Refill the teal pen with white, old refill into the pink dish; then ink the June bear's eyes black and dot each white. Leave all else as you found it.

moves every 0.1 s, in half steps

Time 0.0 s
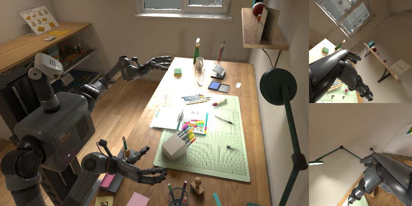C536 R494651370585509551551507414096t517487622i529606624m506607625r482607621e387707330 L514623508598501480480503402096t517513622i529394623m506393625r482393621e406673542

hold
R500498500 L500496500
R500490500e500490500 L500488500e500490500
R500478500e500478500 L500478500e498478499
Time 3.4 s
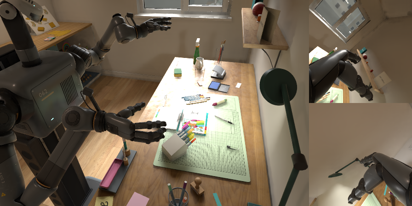C536 R494599370585509551551507414096t517487622i529606624m506607625r482607621e387655330 L514571508598501480480503402096t517513622i529394624m506393625r482393621e406621542

B499500488
B498500480
B498500474
R497500498 L499498497 B498500468
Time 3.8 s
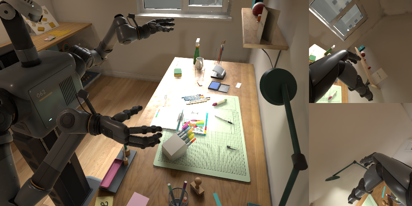C536 R490599364588509547546507412096t517487622i529606624m506607625r482607621e382655330 L518571501597501474474503403096t517513622i529394623m506393625r482393621e412621540

R499500497 B497500463
L501500498 B497500457
B497500452
R498498499 B496500447
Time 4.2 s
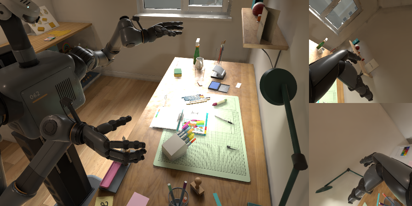C536 R480599350593509535535507406096t517487622i529606624m506607625r482607621e368655330 L525571483593501462462503407096t517513622i529394623m506393625r482393621e425621535

B495500443
L498498499 B495500438
B495500433
R498500499 L499500497 B495500429
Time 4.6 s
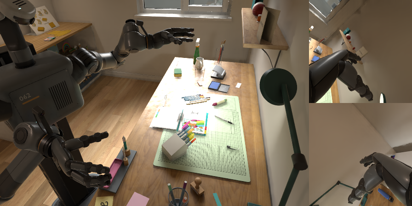C536 R465599335598509520519507402096t517487622i529606624m506607625r482607621e348655334 L530571459586501448448503414096t517513622i529394623m506393625r482393621e442621525

B495500426
B494500423
B494501420
B494501417
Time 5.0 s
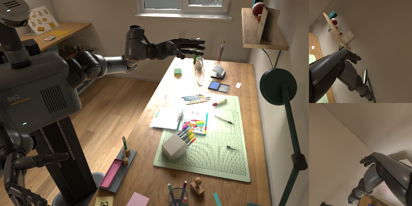C536 R440599318600509498497507400096t517487622i529606624m506607625r482607621e325655344 L531571424572501430430503428096t517513622i529394623m506393625r482393621e461621508

B494501416
B494501415
B493501414
B493501414
